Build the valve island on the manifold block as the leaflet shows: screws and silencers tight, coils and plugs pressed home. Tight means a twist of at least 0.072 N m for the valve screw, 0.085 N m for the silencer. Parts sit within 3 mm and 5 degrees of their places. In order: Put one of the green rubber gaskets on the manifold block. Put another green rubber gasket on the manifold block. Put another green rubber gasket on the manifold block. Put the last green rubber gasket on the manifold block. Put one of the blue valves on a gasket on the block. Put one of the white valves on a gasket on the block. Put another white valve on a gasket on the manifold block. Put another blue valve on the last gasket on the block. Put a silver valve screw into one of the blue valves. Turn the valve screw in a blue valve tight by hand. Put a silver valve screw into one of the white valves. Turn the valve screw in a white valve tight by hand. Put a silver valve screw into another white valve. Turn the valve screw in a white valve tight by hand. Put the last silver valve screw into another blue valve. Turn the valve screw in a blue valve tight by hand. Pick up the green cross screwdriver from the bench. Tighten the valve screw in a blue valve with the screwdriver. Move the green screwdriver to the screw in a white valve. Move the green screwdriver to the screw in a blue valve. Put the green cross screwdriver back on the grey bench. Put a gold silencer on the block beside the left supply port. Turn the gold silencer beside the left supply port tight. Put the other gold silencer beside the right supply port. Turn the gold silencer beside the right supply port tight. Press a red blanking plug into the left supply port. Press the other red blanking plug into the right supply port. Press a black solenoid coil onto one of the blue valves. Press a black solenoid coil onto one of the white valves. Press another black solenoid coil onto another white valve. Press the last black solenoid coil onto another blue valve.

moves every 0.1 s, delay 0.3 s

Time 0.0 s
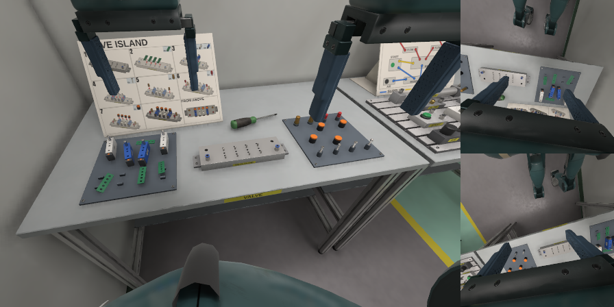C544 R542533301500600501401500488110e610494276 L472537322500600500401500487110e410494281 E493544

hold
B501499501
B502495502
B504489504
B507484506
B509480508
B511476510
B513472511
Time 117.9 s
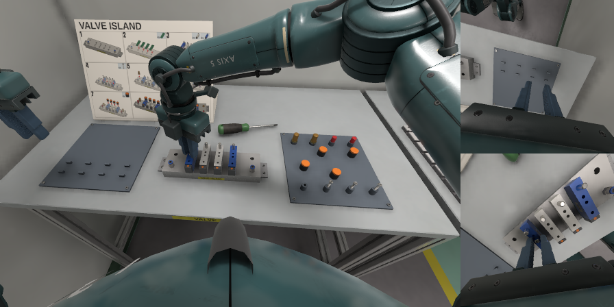C548 R477594335500600500590500456015e542516309 L399573326500600500400500507024e370532258 E500548

R500500500500449500500
R500500500500449500500
R500501500500448501500
R500500500500449501500
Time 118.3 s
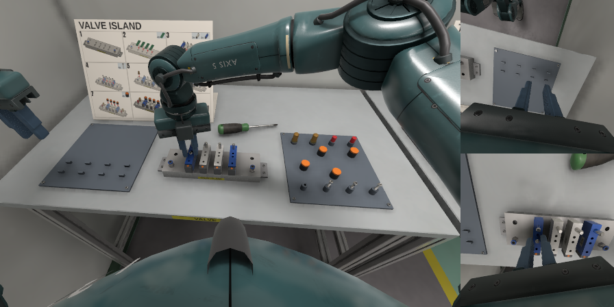C548 R477594336500600500595500532015e544520310 L399573326500600500400500507024e370532258 E500548

R500500500500449500500
R500500500501449500500e501504501
R500500500501449501500
R500500500500449501500
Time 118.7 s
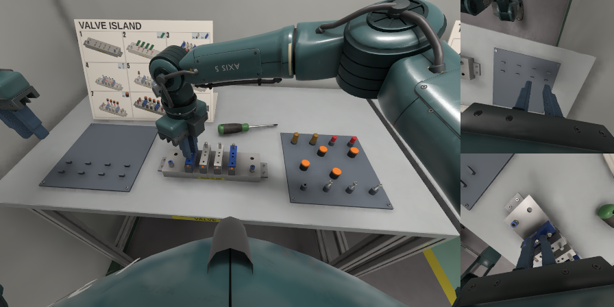C548 R477594336500600500546500589015e545523311 L399573326500600500400500507024e370532258 E500548

R500500500500449500500
R499500500500448500500
R500500500500449500500
R500500500500449500500e501502500
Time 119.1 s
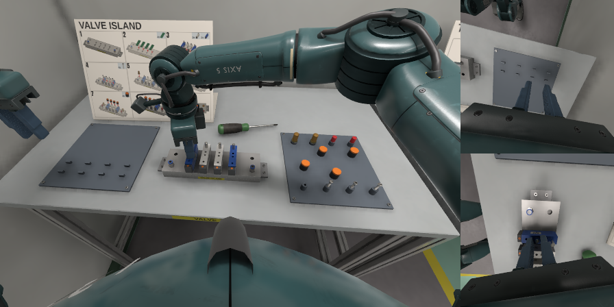C548 R477594336500600501470499596015e546526311 L399573326500600500400500507024e370532258 E500548

R500500500500449501500
R500500500500449501500
R500500500500449500500
R500500500501449500500
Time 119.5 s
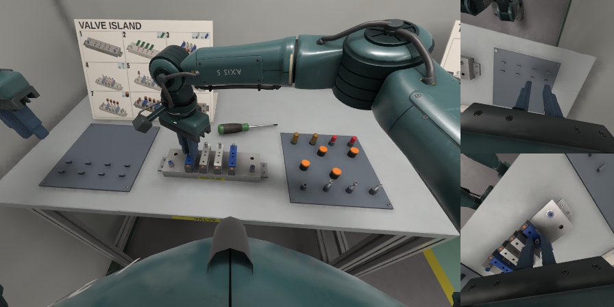C548 R477594336500600500412500547015e547528312 L399573326500600500400500507024e370532258 E500548

R500500500501449500500
R500500500500449500500
R500500500500453500500
R500500500500470500500
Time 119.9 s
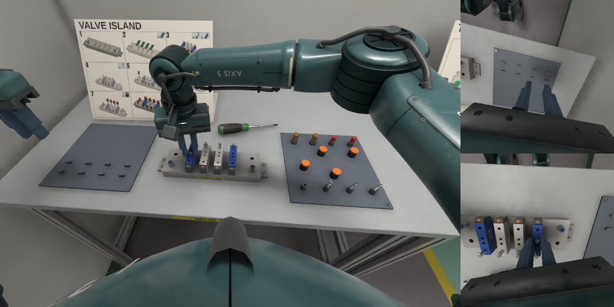C548 R477594336500600500404500472015e547530312 L399573326500600500400500507024e370532258 E500548

R500500500500489500500
hold
R500500500500500500485
hold
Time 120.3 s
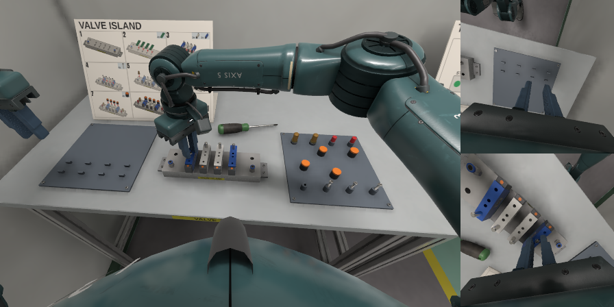C548 R477594336500600500440500420015e547531312 L399573326500600500400500507024e370532258 E500548

R500501500
hold
R500501500500504500500
R500501500500523500500
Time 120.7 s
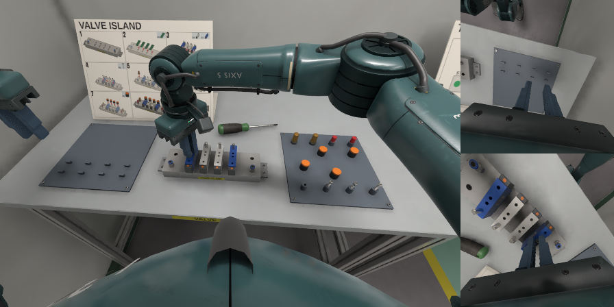C548 R477594336500600500441500419008e547532312 L399573326500600500400500507024e370532258 E500548

R500501500500544500500e501493499
R500501500500553500500
R500501500500554500500
R500501500499555500500
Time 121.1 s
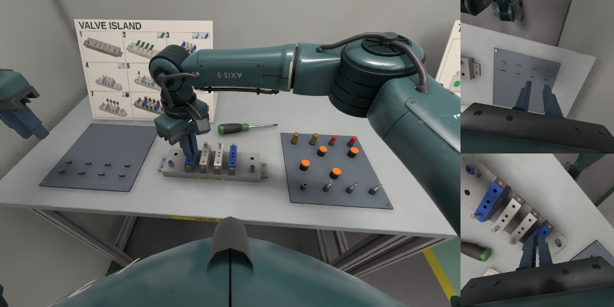C548 R477594336500600500430500428008e547531312 L399573327500600500400500507024e370532258 E500548

R500501500499555500500
R500501500499555499500
R500501500500555499500
R500501500500554499500
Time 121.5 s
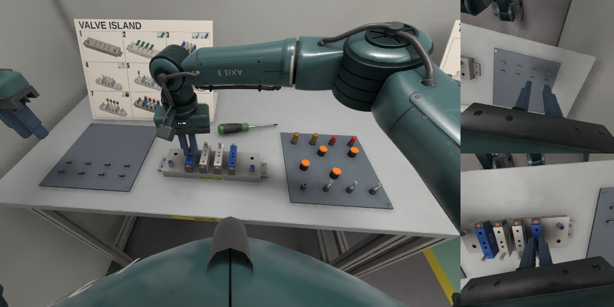C548 R477594336500600500400499502008e547529312 L399572326500600500400500507024e370532258 E500548

R500501500500554500500
R500501500500555500500
R500501500499555500500
R500501500499554500500e498491498
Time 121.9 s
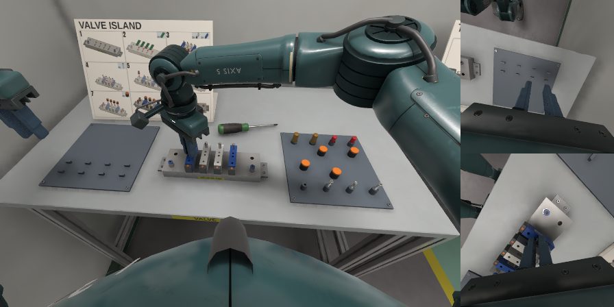C548 R477594336500600500434500575008e546527312 L399572327500600500400500507024e370532258 E500548

R500501500500554499500
R500501500500555499500
R500501500499555499500
R500501500499554500500
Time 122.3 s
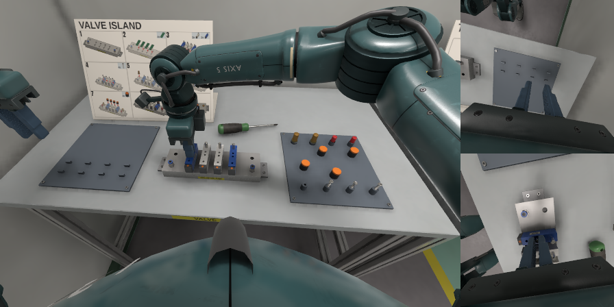C548 R477594336499600500510500599008e546524311 L399572327500600500400500507024e370532258 E500548

R500501500500555500500
R500501500500555499500
R500501500500555499500
R500501500500554499500
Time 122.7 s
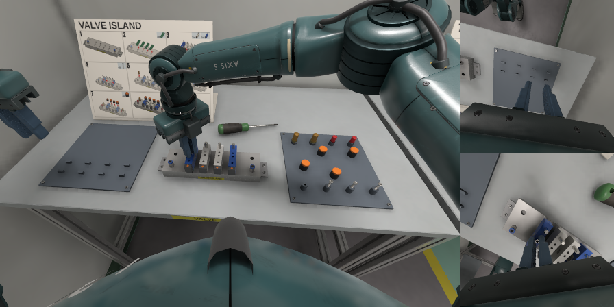C548 R477594336500600500580500560008e545521310 L399572327500600500400500507024e370532258 E500548

R500501500500554499500
R500501500499554500500
R500501500499555500500
R500501500500555499500
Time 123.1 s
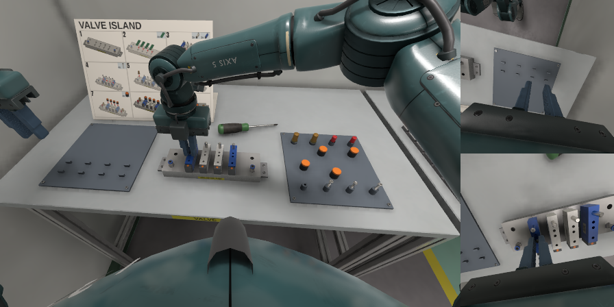C548 R477594336500600500598500481008e543518309 L399572327500600500400500507024e370532258 E500548

R500501500500555499500e491488494
R500501500499555499500
R500501500499551500500
R500501500500531500500
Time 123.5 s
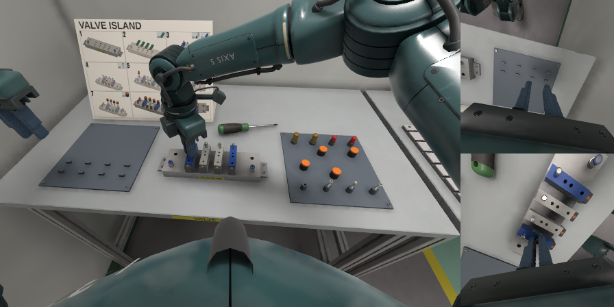C548 R477594336500600500553500415008e541514308 L399572327500600500400500507024e370532258 E500548

hold
R500501500500502500500
hold
hold
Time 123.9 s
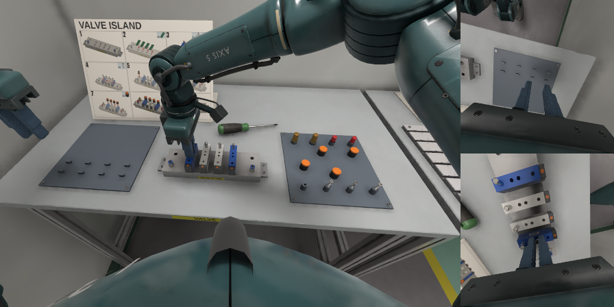C548 R477594336499600500487500401008e539510305 L399572327500600500400500507024e370532258 E500548

R500501500500476500510
R500501500500453500507
R500501500500445500500
R500499500501445500500
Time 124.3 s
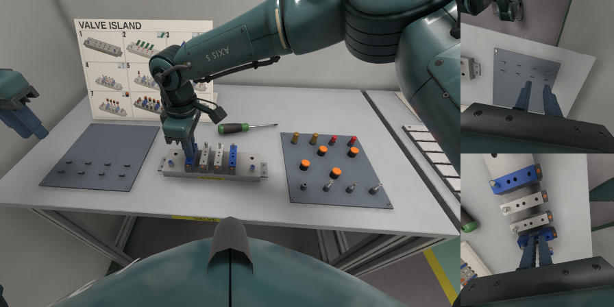C548 R477594336499600500485500401008e539510305 L399572327500600500400500507024e370532258 E500548

R500499500501445501500
R500500501500445500500
R500501501500445500500
R500500500500445500500
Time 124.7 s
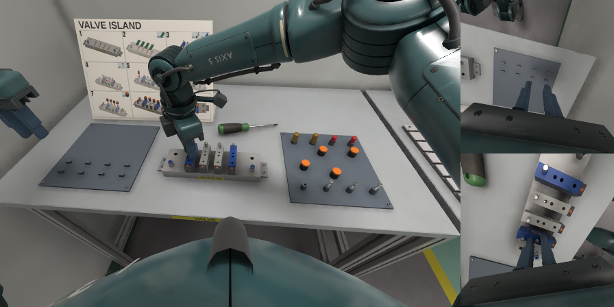C548 R477594335500600500557500418015e541514308 L399572326500600500400500507024e370532258 E500548

R500499500500446501500
R500500500500445501500
R500500500501445500500e502506502
R500500500501445500500
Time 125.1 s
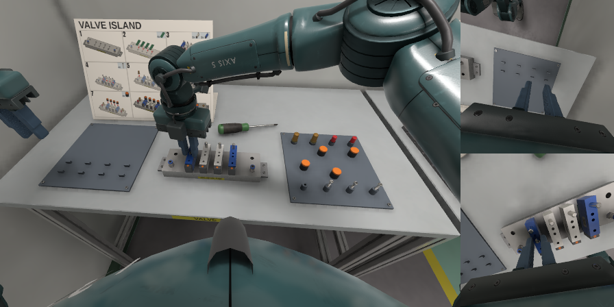C548 R477594336500600500599500487015e543518309 L399572326500600500400500507024e370532258 E500548

R500500500500445501500
R500500500500446501500
R500500500500446500500
R500500500500445500500e500504501
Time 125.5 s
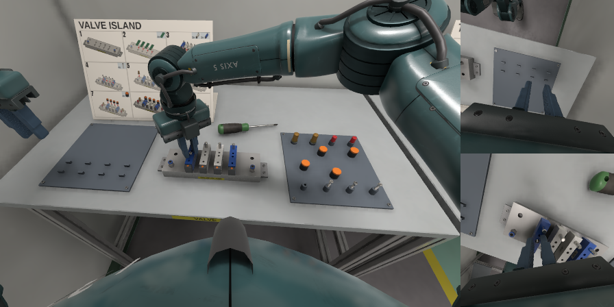C548 R477594336500600501577499564015e545522310 L399572327500600500400500507024e370532258 E500548

R499501500500445500500
R500500500500446501500
R500500500500445501500
R500500500500445501500
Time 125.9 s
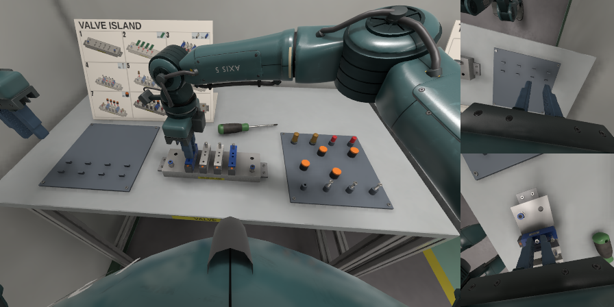C548 R477594336500600500504500600015e546525311 L399573326500600500400500507024e370532258 E500548

R500500500501446500500
R500500500501446500500
R500500500500445500500
R500500500500446500500
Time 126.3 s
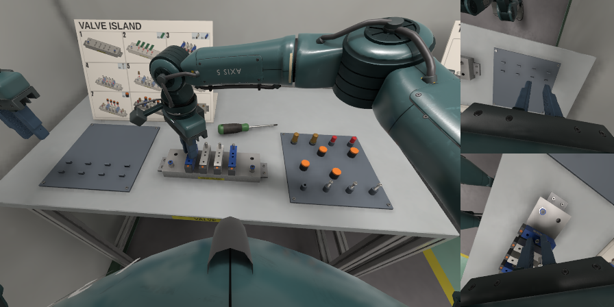C548 R477594336500600500429500571015e547528312 L399573326500600500400500507024e370532258 E500548

R500500500500445501500
R500500500500445501500e501500500
R500500500500446500500
R500500500501449500500
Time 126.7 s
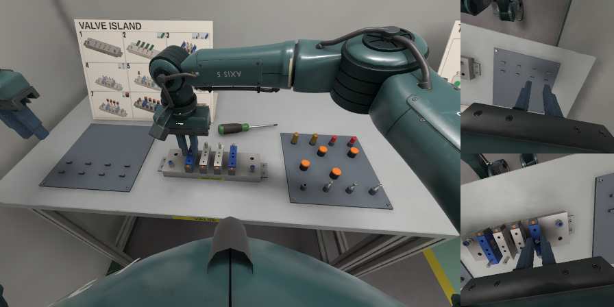C548 R477594336500600500400500496015e547530312 L399573326500600500400500507024e370532258 E500548

R500500500501468500500
R500500500500489500500
hold
R500500499500501500485
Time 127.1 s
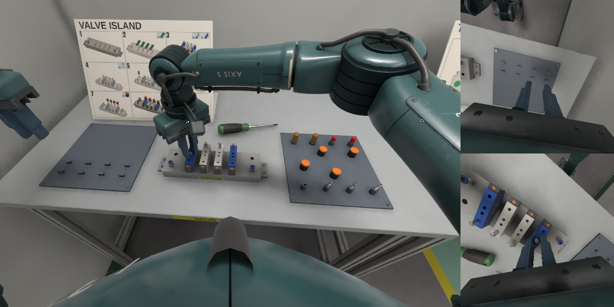C548 R477594336500600500434500425015e547531312 L399573326500600500400500507024e370532258 E500548

hold
R500500500500500500500
hold
R500500500500504500500
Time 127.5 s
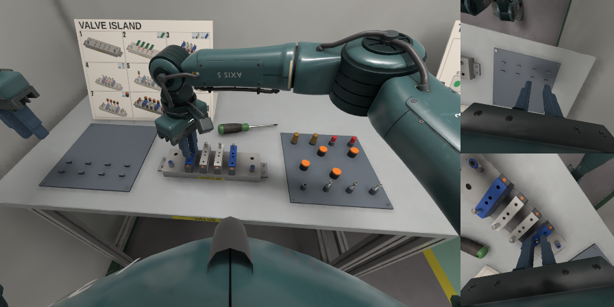C548 R477594335500600500441500419014e547531312 L399573326500600500400500507024e370532258 E500548

R500500500500523500500
R500500500499543500500
R500500500499553500500
R500500500500555500500
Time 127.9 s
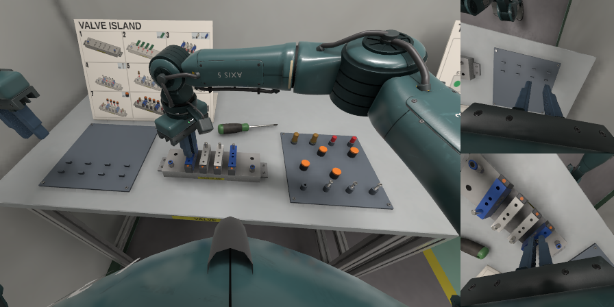C548 R477594336500600500440500420008e547531312 L399573326500600500400500507024e370532258 E500548

R500500500500555499500
R500500500499555499500
R500500500500554500500
R500500500500554500500
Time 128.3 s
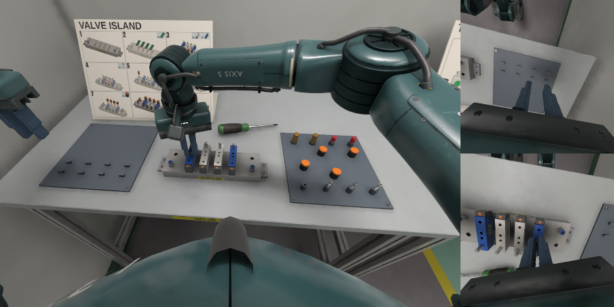C548 R477594336499600500402500481008e547530312 L399573326500600500400500507024e370532258 E500548

R500500500500555500500e498492499
R500500500500555499500
R500500500499555499500
R500500500499554500500
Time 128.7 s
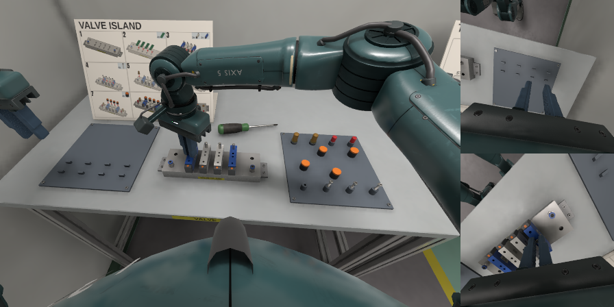C548 R477594336500600500419499559008e547528312 L399573326500600500400500507024e370532258 E500548

R500500500500554500500
R500500500500555499500
R500500500500555499500
R500500500500555500500
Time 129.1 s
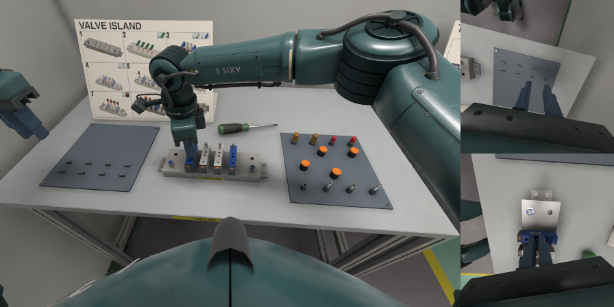C548 R477594336500600500489500599008e546525311 L399573326500600500400500507024e370532258 E500548

R500500500500554500500e497489497
R500500500500555499500
R500500500499555499500
R500500500499554500500
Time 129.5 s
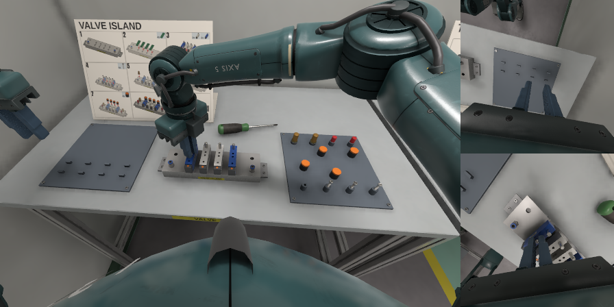C548 R477594336500600500566500575008e545523311 L399573326500600500400500507024e370532258 E500548

R500500500500554500500
R500500500500554499500
R500500500500554499500
R500500500500555499500
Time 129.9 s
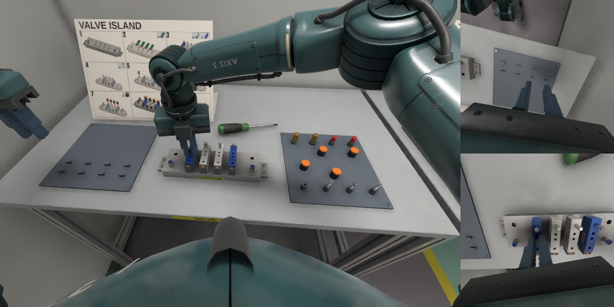C548 R477594336500600500600500502008e544519310 L399572326500600500400500507024e370532258 E500548

R500500500500555499500
R500500500500554500500
R500500500499555500500
R500500500499551500500
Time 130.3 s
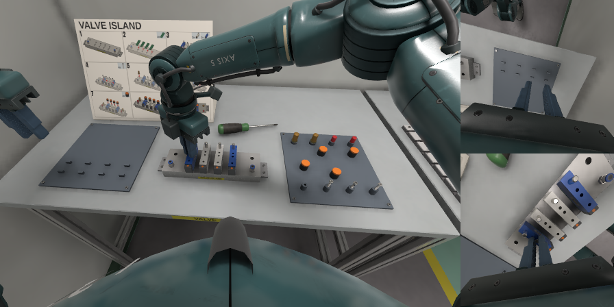C548 R477594336500600500569500428008e542515308 L399572327500600500400500507024e370532258 E500548

R500500500500531500500
R500500500500511500500
hold
hold
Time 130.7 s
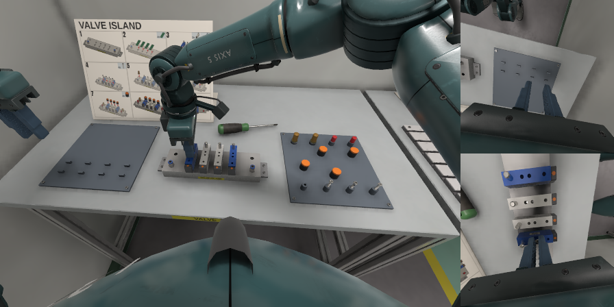C548 R477594336500600500496500400007e540511306 L399572327500600500400500507024e370532258 E500548

R500500500500479500510
R500500500500458500508
R500500500500451500500
R500500500501450500500
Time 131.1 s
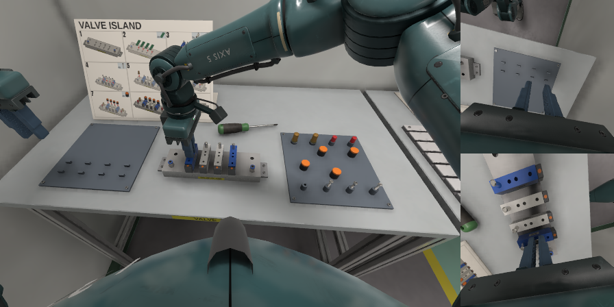C548 R477594335499600500486500401007e539511306 L399572326500600500400500507024e370532258 E500548

R500500500501450501500
R500500500500450501500
R500500500500451500500
R500500500500451500500
